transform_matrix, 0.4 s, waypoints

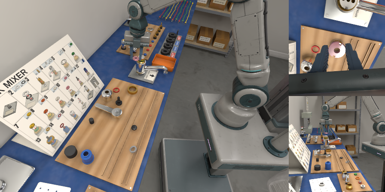R 505 -240 169, 0 0 -100, -100 1 0, 31. Camera 499 431 641, -6 -66 -75, -100 -1 9
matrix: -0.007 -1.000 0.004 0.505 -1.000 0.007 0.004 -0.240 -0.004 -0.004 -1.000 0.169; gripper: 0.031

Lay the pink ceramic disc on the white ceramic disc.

matrix: 0.201 -0.980 0.001 0.477 -0.980 -0.201 -0.002 -0.315 0.003 0.000 -1.000 0.161; gripper: 0.025
